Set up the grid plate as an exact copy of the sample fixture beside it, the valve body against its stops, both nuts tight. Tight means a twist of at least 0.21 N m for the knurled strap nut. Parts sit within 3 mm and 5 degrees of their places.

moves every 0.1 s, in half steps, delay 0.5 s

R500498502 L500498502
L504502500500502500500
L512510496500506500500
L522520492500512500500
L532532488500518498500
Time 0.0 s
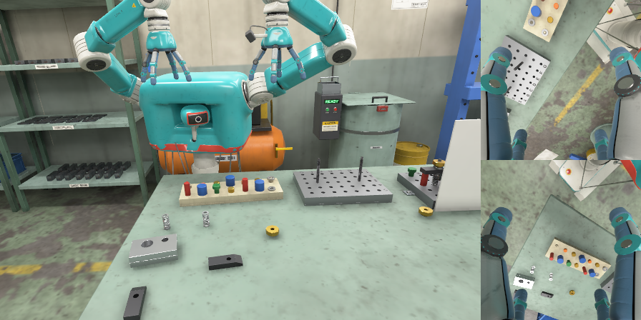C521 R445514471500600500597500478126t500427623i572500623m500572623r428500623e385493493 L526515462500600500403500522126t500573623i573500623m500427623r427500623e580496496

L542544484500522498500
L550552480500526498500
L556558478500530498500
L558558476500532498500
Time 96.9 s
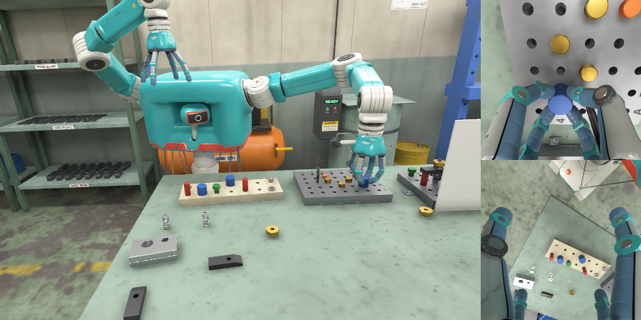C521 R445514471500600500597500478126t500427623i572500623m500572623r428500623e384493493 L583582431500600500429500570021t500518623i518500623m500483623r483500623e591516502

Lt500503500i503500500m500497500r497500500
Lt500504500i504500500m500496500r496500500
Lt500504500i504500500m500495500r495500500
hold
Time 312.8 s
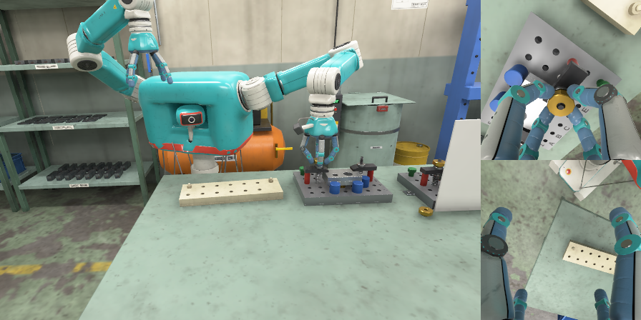C521 R433515468500600500593500464126t500427623i572500623m500572623r428500623e376493498 L553571438501600499411501546023t500519623i519500623m500482623r482500623e587507501

L498498502500604500500i480498490m501520489r520498489
L498498502500586500500i481498490m501520490r520498490
L500498502500562500500i481498490m501520490r520498489
L500498502500534500500i481497490m501520490r520497489
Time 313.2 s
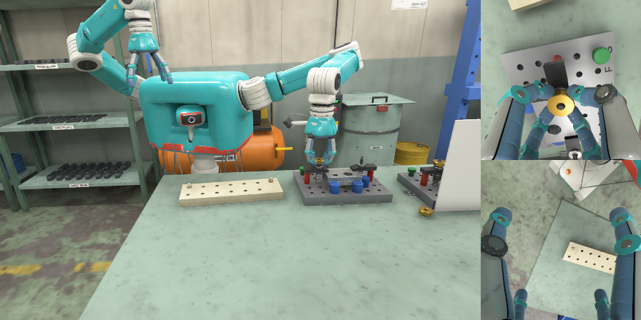C521 R433515468500600500593500464126t500427623i572500623m500572623r428500623e376493498 L553571438500600499462501593023t500519623i519500623m500482623r482500623e588508501

L500498502500512500500i480497490m501520489r520497489
Li481497490m501520489r520497489
Li480497490m501520489r520497489
Lt500490495i485498493m501515493r515498493
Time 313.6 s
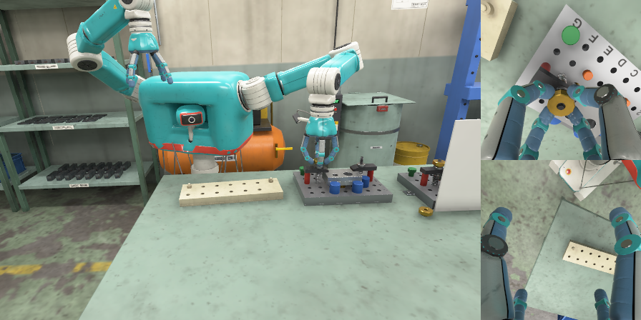C521 R433515468500600500593500464126t500427623i572500623m500572623r428500623e376493498 L553571438500600499527501596023t500519623i519500623m500482623r482500623e588508501

Lt500496499i495499498m500505498r505499498
L500498502500496500500t500501500i501500500m500499500r499500500
L500498502500480500500t500502500i502500500m500498500r498500500
L500498502500456500500t500503500i503500500m500497500r497500500
L500498502500430500500t500504500i504500500m500496500r496500500
L500496502500408500500t500505500i505500500m500493500r494500500e500504500
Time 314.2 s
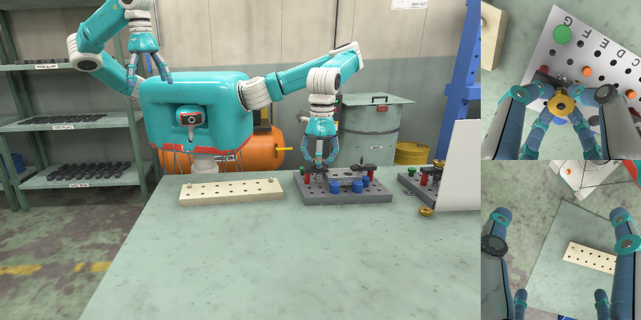C521 R433515468500600500593500464126t500427623i572500623m500572623r428500623e376493498 L553571438500600499529501596024t500520623i519500623m500481623r481500623e588508501

L500496500500400502500m500495500e502504500
L502496500500398502500r497500500
L502496502500396500500m500499500
L500496502500398500500
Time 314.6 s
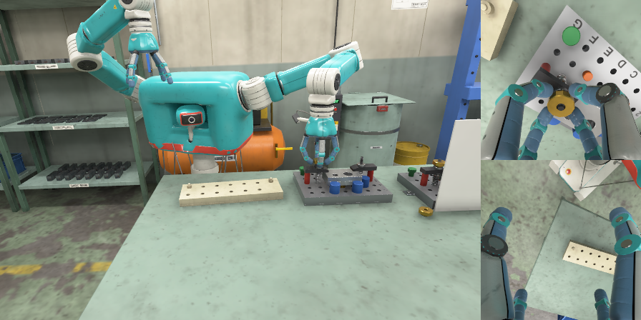C521 R433515468500600500593500464126t500427623i572500623m500572623r428500623e376493498 L553571438500600500498500600031t500523623i522500623m500478624r478500623e587507501

L500496500500398500500
L500496500500396500500
L500498502500396500500
L500498502500398500500e500504500
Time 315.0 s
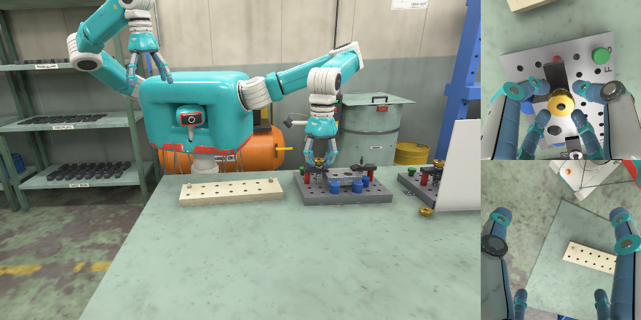C521 R433515468500600500593500464126t500427623i572500623m500572623r428500623e376493498 L553571438500600500429500571039t500526623i526500623m500473624r474500623e588507501

L500496500500398500500e502506500
L500496500498398500500
L500496502500398500500
L500498502500396500500
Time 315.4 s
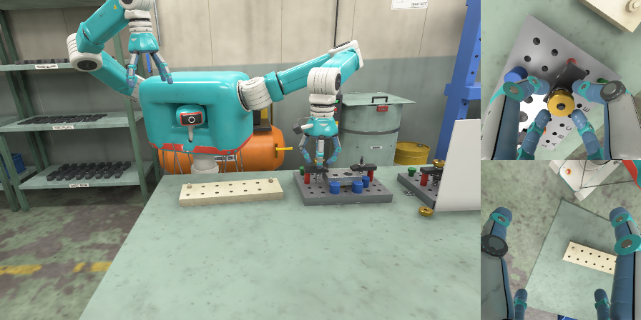C521 R433515468500600500593500464126t500427623i572500623m500572623r428500623e376493498 L553571438500600500400500492039t500526623i526500623m500473624r474500623e587506501

L500496500500396500500
L500498502500398500500
L502496502500398500500
L502496502500398500500e500502500
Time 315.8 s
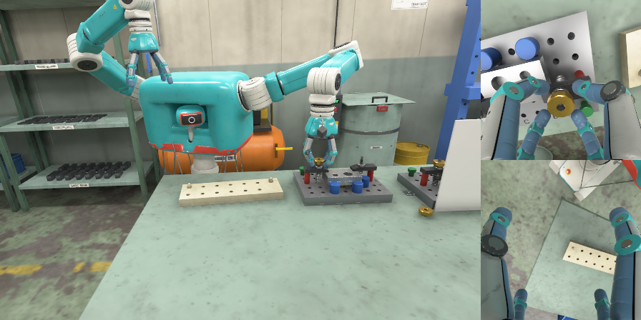C521 R433514468500600500593500464126t500427623i572500623m500572623r428500623e376493498 L553571438500600500426500432039t500526623i526500623m500473624r474500623e587507501

L500496500500398500500e502504498
L500498500500396500500e500502498
L500498502500396500500
L500496502500398500500
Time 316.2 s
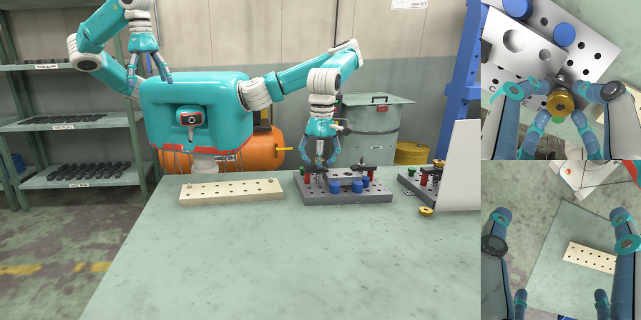C521 R433515468500600500593500464126t500427623i572500623m500572623r428500623e376493498 L553571438500600500494500400039t500526623i526500623m500473624r474500623e587505501

L500494500500400500500
L500496500500398500500
L500496502500398500500
L500496502500398500500
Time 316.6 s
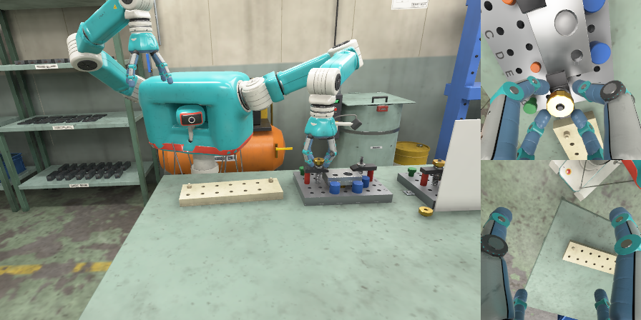C521 R433515468500600500593500464126t500427623i572500623m500572623r428500623e376494498 L553571438500600500566500425039t500526623i526500623m500473624r474500623e587506501

L500496502500398500500e502502500
L500498502500400500500e502504500
L500498500500418500500
L500498502500440500500
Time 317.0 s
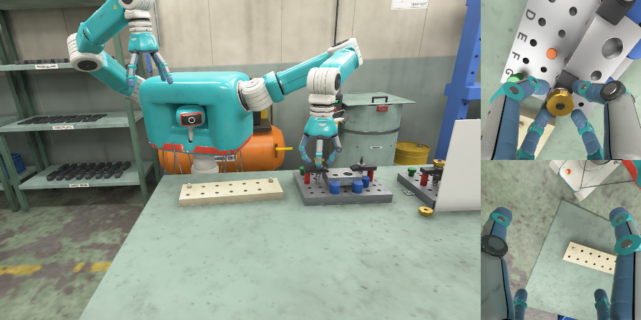C521 R433515468500600500593500464126t500427623i572500623m500572623r428500623e376493498 L553571438500600500600500500039t500526623i526500623m500473624r474500623e586505501

L500496502500470500500
L500496502500490500500
hold
L500498500
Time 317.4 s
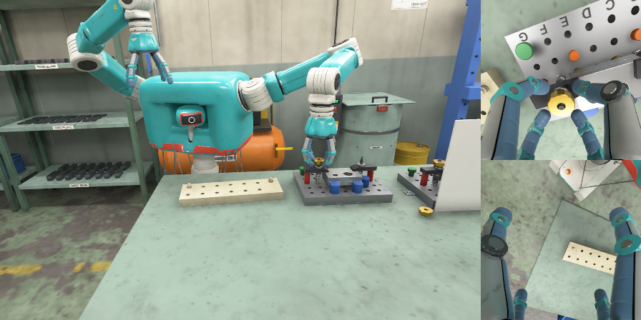C521 R433515468500600500593500464126t500427623i572500623m500572623r428500623e376494498 L553571438500600500579500562039t500526623i526500623m500473624r474500623e586505501

hold
hold
hold
L502498502
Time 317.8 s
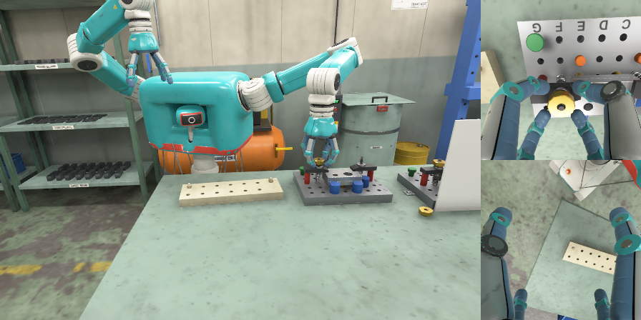C521 R433515468500600500593500464126t500427623i572500623m500572623r428500623e376493498 L553571438500600500573500569039t500526623i526500623m500473624r474500623e586505501

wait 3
Lt500495500i495500500m500506500r506500500
hold
Lt500495500i495500500m500506500r506500500
Lt500495500i495500500m500506500r506500500
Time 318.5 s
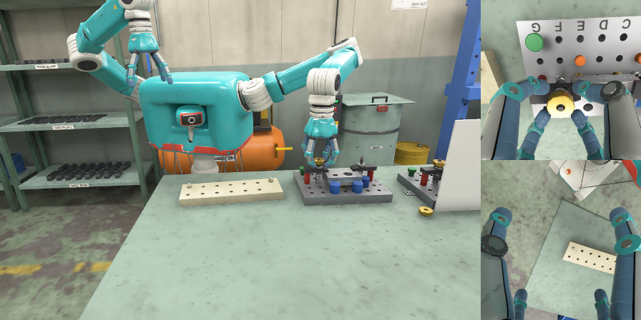C521 R433515468500600500593500464126t500427623i572500623m500572623r428500623e376493498 L553571438500600500573500568039t500526623i526500623m500473624r474500623e586505501

Lt500495500i495500500m500506500r506500500
Lt500495500i495500500m500502499r504500499
Lt500497499i494500498m500507497r507500497
Lt500492495i487500493m500515492r514500492
L500498500500512502500t500487493i480500489m500522489r521500489
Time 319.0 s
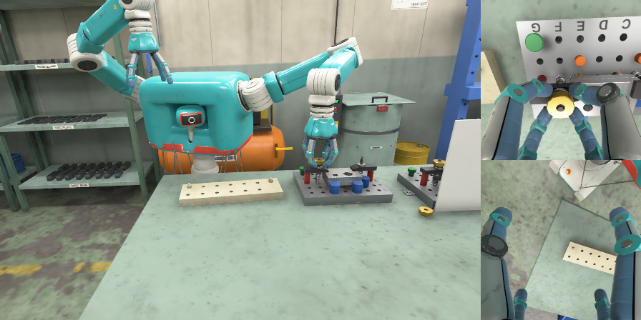C521 R433515468500600500593500464126t500427623i572500623m500572623r428500623e376493498 L553571438500600500573500568026t500520624i520500624m500480624r480500624e586505501

L500496500500532500500t500487493i480500489m500521489r521500489
L500494500498558500500r520500489
L500496502498582500500
L500496502500598500500
L500496502500602500500
L500496502500604500500e504508500
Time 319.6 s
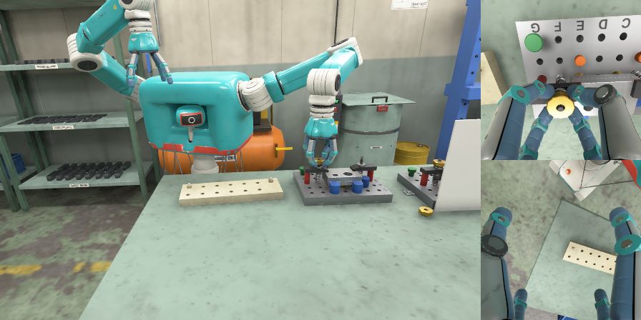C521 R433515468500600500593500464126t500427623i572500623m500572623r428500623e376493498 L553571438500600500580500560023t500518623i519500623m500481623r482500623e586505501

L500496502500602500500
L500496500500604500500
L500496502500604500500
L500496502500602500500
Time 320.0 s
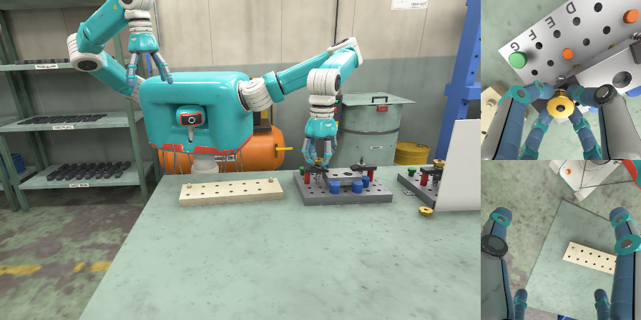C521 R433515468500600500593500464126t500427623i572500623m500572623r428500623e376493498 L553571438500600500600500506023t500518623i519500623m500481623r482500623e586504501

L500496502500602500500
L500496502500602500500
L500494502498602500500
L500494502500604500500e504508502
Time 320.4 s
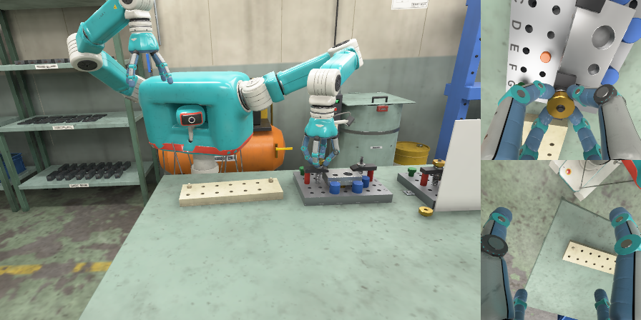C521 R433515468500600500593500464126t500427623i572500623m500572623r428500623e376493498 L553571438500600500576500435023t500518623i519500623m500481623r482500623e587506501

L500496502500602500500
L500496502500604500500
L500494502500602500500
L500494502500602500500
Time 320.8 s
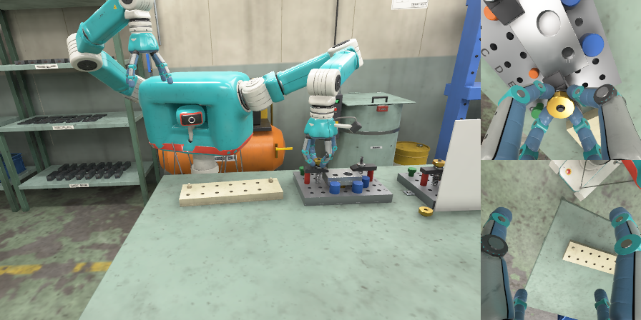C521 R433515468500600500593500464126t500427623i572500623m500572623r428500623e376493498 L553571438500600500509500400023t500518623i519500623m500481623r482500623e587505501

L500494502500602500500
L500494502500604500500
L500496500500604500500
L500494500500602500500e504508500
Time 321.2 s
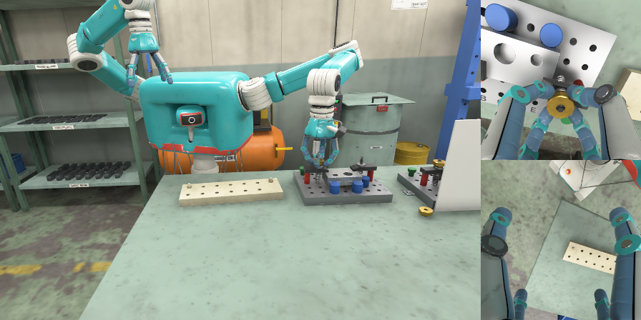C521 R433515468500600500593500464126t500427623i572500623m500572623r428500623e376493498 L553571438500600500437500422023t500518623i519500623m500481623r482500623e587506501

L500494502500602500500
L500494502500604500500
L500494502500602500500
L500494502500602500500
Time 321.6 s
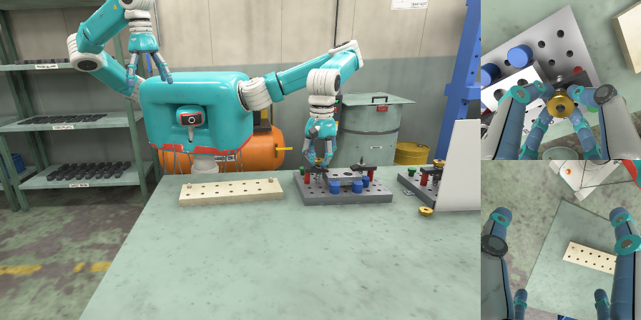C521 R433515468500600500593500464126t500427623i572500623m500572623r428500623e376493498 L553571438501600500401501488023t500518623i519500623m500481623r482500623e587506501

L500494502500602500500
L500494502500604500500
L500494502500602500500
L500494500500590500500e502508500
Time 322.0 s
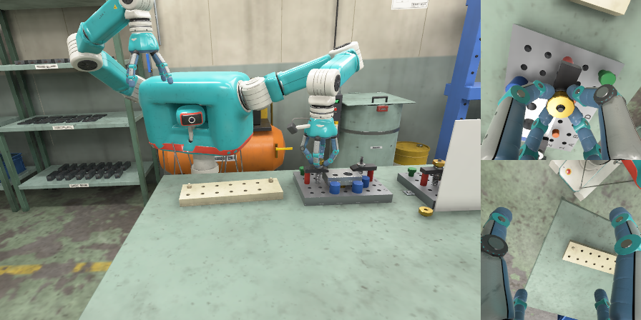C521 R433515468500600500593500464126t500427623i572500623m500572623r428500623e376493498 L553571438501600500420501560023t500518623i519500623m500481623r482500623e587507501

L500494500500570500500
L500494502500546500500
L500494502500520500500
hold
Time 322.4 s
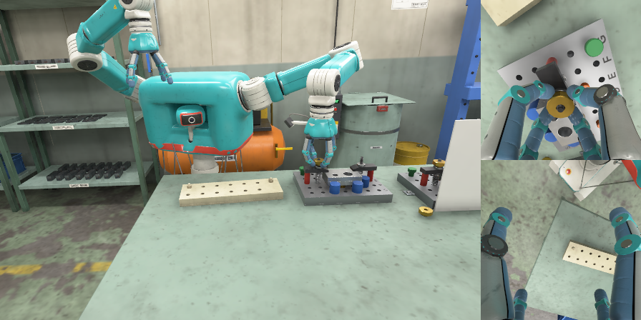C521 R433515468500600500593500464126t500427623i572500623m500572623r428500623e376493498 L553572438500600500493500600023t500518623i519500623m500481623r482500623e587507501

hold
hold
hold
L500492502
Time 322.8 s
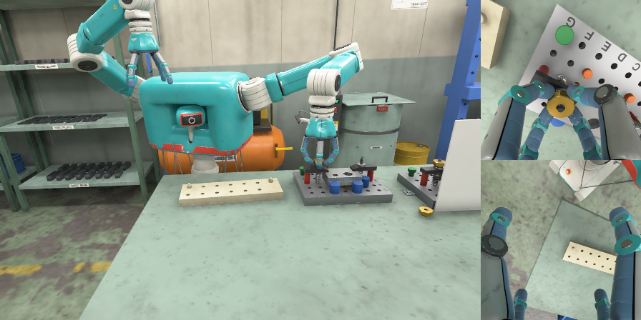C521 R433515468500600500593500464126t500427623i572500623m500572623r428500623e376494498 L553572438500600500529500596023t500518623i519500623m500481623r482500623e588508501

L500490502
hold
Lt500487493r519500490
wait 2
Lt500493497i490500495m500510496r510500496
L500490502t500500501i499500500m500501500r501500500
Lt500502500i501500500m500499500r499500500
Lt500503500i502500500m500498500r498500500
Lt500503499i503500499m500497499r497500499
L500496502t500505499i506500499m500494499r494500499
Lt500504500i505500500
hold
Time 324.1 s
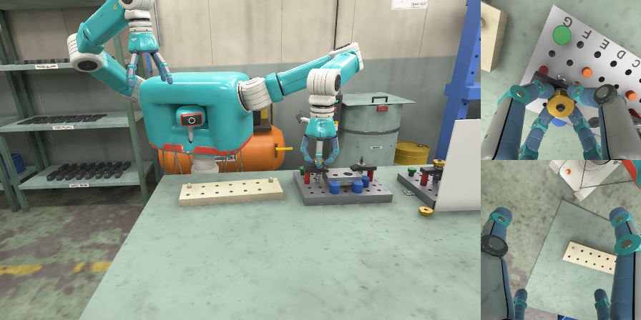C521 R433515468500600500593500464126t500427623i572500623m500572623r428500623e376494498 L553571438500600500529500596026t500520624i520500624m500480624r481500624e588508501

hold
hold
L500498502500490500500
L500498502500468500500
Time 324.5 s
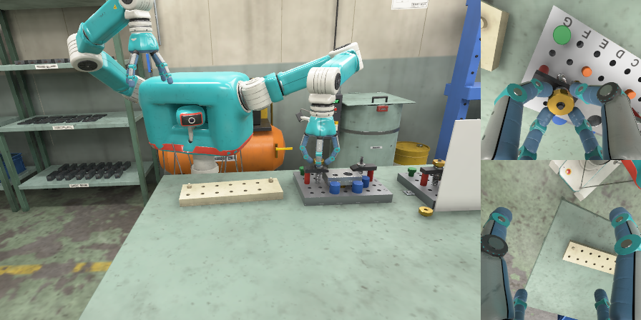C521 R433515468500600500593500464126t500427623i572500623m500572623r428500623e376494498 L553570438500600500529500596036t500525623i525500623m500475623r476500623e588508501

L500496500500442500500
L500496500500418500500
L500498502500404500500
L500498502500400500500
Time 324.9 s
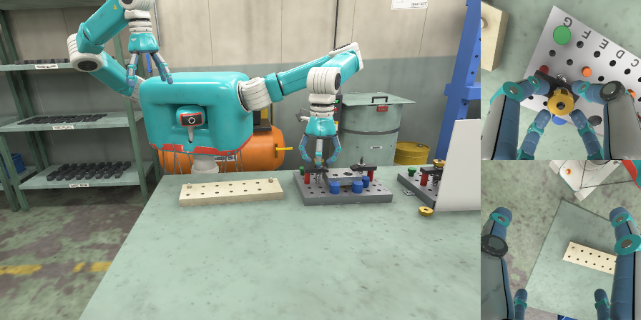C521 R433515468500600500593500464126t500427623i572500623m500572623r428500623e376494498 L553571438500600500526500597038t500526623i526500623m500473623r474500623e588508501

L500496502500396500500
L500496500498398500500e502504500
L500496502498398500500
L500496502500398500500
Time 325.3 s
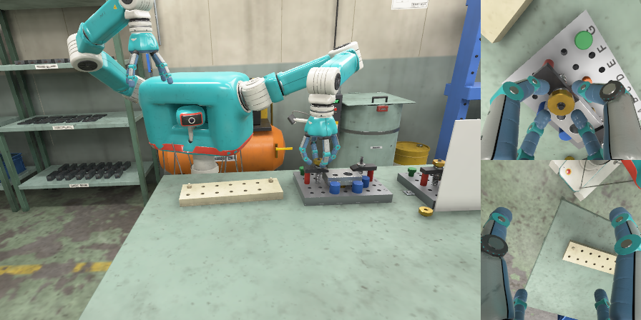C521 R433515468500600500593500464126t500427623i572500623m500572623r428500623e376494498 L553571438500600500471500596039t500526623i526500623m500473623r474500623e587507501

L502496502500396500500
L500496500500398500500
L500496500500398502500
L500498502500396500500
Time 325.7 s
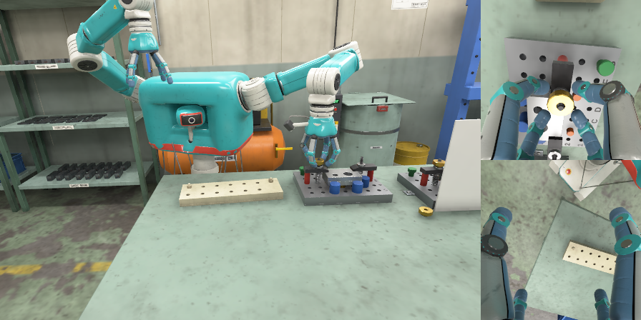C521 R433515468500600500593500464126t500427623i572500623m500572623r428500623e376493498 L553571438501600500408501540039t500526623i526500623m500473623r474500623e587507501

L500496502498398500500e502502502
L500496502498398500500
L500496502500398500500
L500496502500398500500
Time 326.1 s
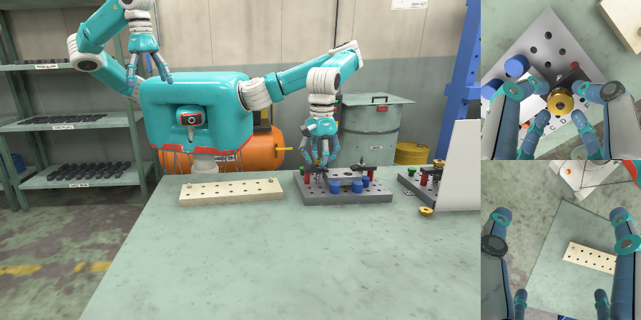C521 R433515468500600500593500464126t500427623i572500623m500572623r428500623e376494498 L553571438500600500407500465039t500526623i526500623m500473623r474500623e587506501

L500496500500398500500
L502496500500396500500
L502498502500398500500
L500496502500398500500e502504500
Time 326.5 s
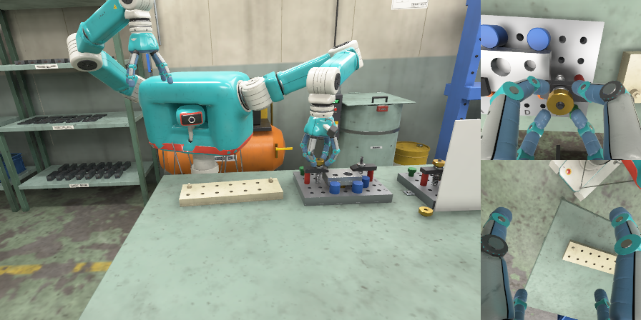C521 R433515468500600500593500464126t500427623i572500623m500572623r428500623e376493498 L553571438500600500457500410039t500526623i526500623m500473623r474500623e587506501

L500496502500398500500
L500496500500398500500
L502498500500396500500
L500496500500398500500
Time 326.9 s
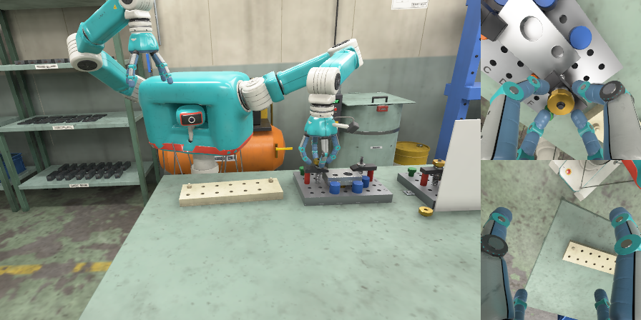C521 R433515468500600500593500464126t500427623i572500623m500572623r428500623e376493498 L553571438500600500523500403039t500526623i526500623m500473623r474500623e587505501

L500496502500398500500
L500496502500398500500
L500498502500398500500e500502500
L500496500500398500500e502504500
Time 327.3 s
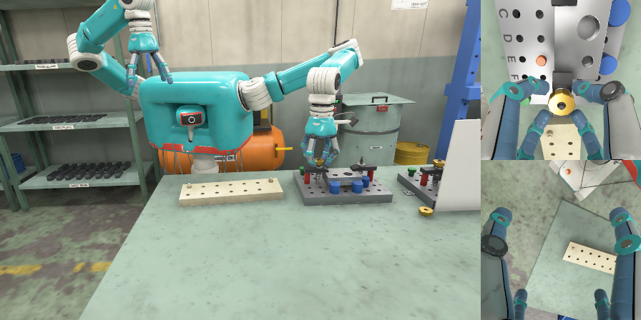C521 R433515468500600500593500464126t500427623i572500623m500572623r428500623e376493498 L553571438500600500589500454039t500526623i526500623m500473623r474500623e587505501

L500496500500410500500
L500496502500430500500
L500496502500456500500
L502496502498480500500
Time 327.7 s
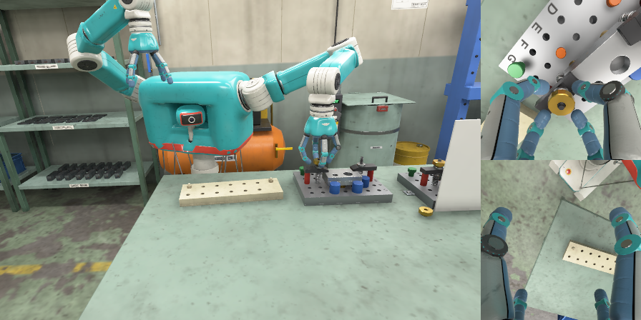C521 R433515468500600500593500464126t500427623i572500623m500572623r428500623e376493498 L553571438500600500598500520039t500526623i526500623m500473623r474500623e586505501

hold
hold
hold
hold
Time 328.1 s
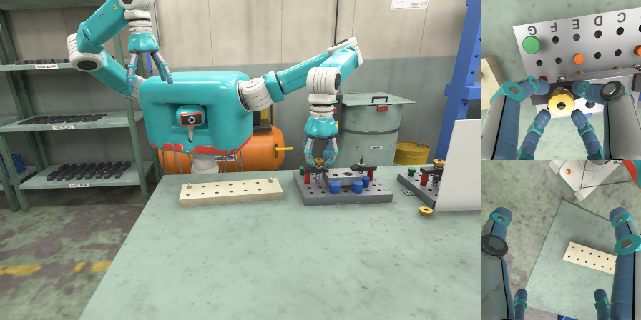C521 R433515468500600500593500464126t500427623i572500623m500572623r428500623e376493498 L553570438500600500574500568039t500526623i526500623m500473623r474500623e586504501

hold
L500498500
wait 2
L500498502
hold
Lt500496500i496500500m500504500r504500500
Lt500495500i495500500m500505500
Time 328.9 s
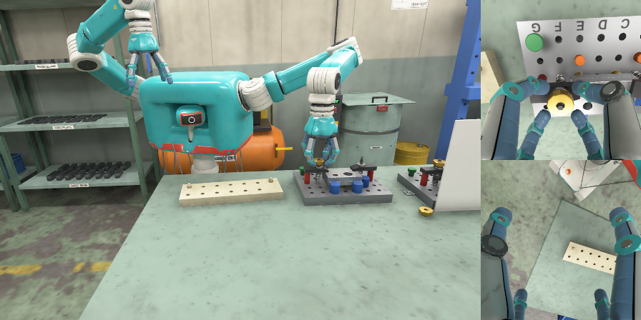C521 R433515468500600500593500464126t500427623i572500623m500572623r428500623e376493498 L553571438500600499573500568039t500526623i526500623m500473623r474500623e586504501

Lt500495500i495500500r504500500
Lt500495500i495500500m500505500r505500500
Lt500495500i495500500m500505500
Lt500497500i495500500m500505500r505500500
Lt500501500i499500500m500501500r505500500
Lt500494497i492500496m500507496r507500497
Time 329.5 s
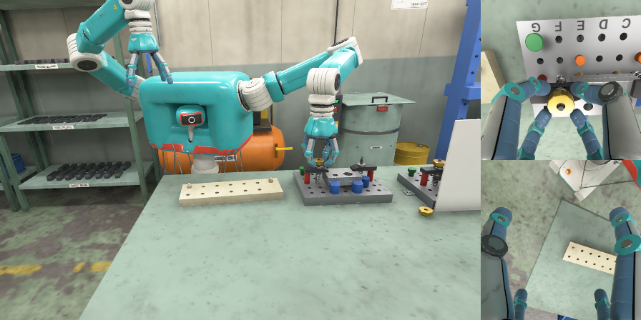C521 R433515468500600500593500464126t500427623i572500623m500572623r428500623e376493498 L553571438500600499573500568030t500521623i522500623m500477623r477500623e586504501

L500496500500502500500t500488494i485500492m500515493r514500493
L500496500500520500500
L500496500500544500500
L500496502500572500500m500513494
L500496502500592500500
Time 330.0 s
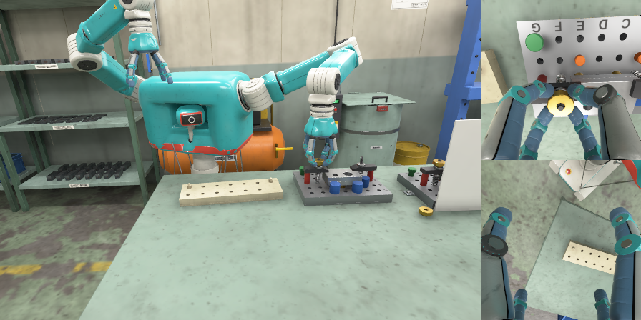C521 R433515468500600500593500464126t500427623i572500623m500572623r428500623e376493498 L553571438500600499573500568026t500520624i520500624m500480623r480500624e586504501

L500496502500602500500
L500496502500602500500
L500496502500602500500e504508500
L500494502500602500500
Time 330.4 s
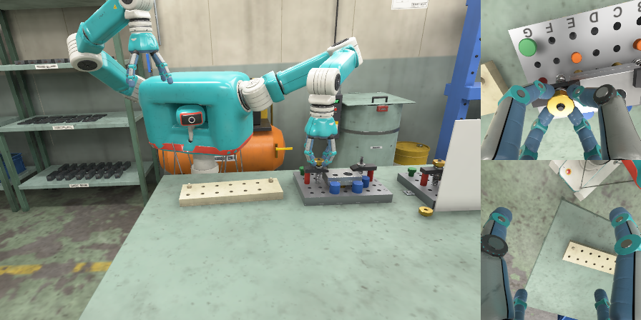C521 R433515468500600500593500464126t500427623i572500623m500572623r428500623e376493498 L553571438500600499591500542024t500518623i519500623m500481623r481500623e586504501

L500496502500602500500
L500496502500604500500i485500493m500514493r514500493
L500496502500604500500
L500496502500602500500t500488494i484500492m500516492r516500492
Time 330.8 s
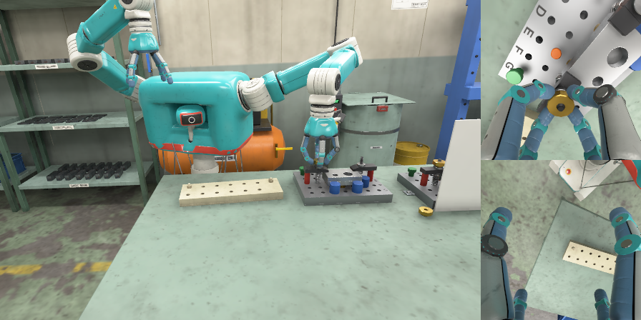C521 R433515468500600500593500464126t500427623i572500623m500572623r428500623e376493498 L553571438500600500595500468024t500518623i518500623m500481623r481500623e587505501

L500496502500604500500
L500496502500602500500e502508500
L500494502500602500500e502508500
L500494502498604500500e502504500
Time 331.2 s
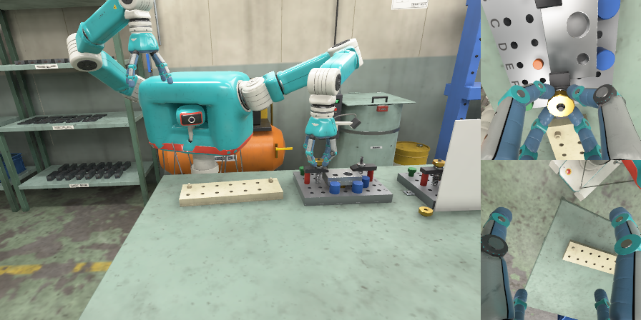C521 R433515468500600500593500464126t500427623i572500623m500572623r428500623e376493498 L553571438499600500537500407024t500518623i518500623m500481623r481500623e587505501

L500494502498604500500e502502502
L500494502500602500500
L500494502500602500500
L500494502500602500500
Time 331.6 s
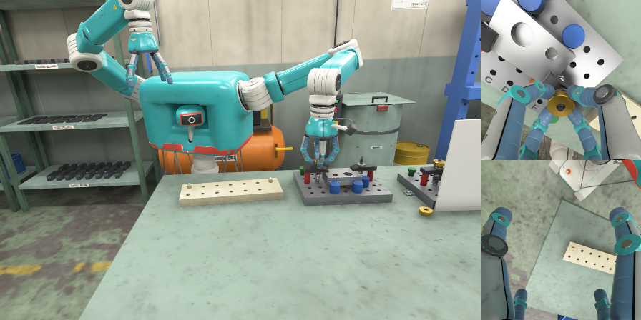C521 R433515468500600500593500464126t500427623i572500623m500572623r428500623e376494498 L553571438500600501472501404023t500518623i518500623m500481623r481500623e587506501

L500494502500604500500
L500494502500604500500
L500494502498602500500
L500494502498602500500
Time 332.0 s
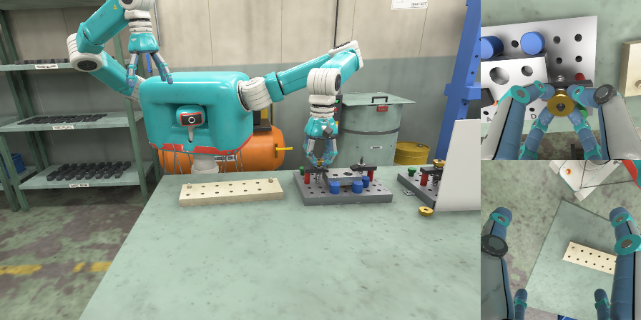C521 R433515468500600500593500464126t500427623i572500623m500572623r428500623e376493498 L553571438500600500409500459023t500518623i518500623m500481623r481500623e587507501

L500494502500602500500e502508500
L500494502500604500500e504510498
L500494502500604500500
L500494502500602500500
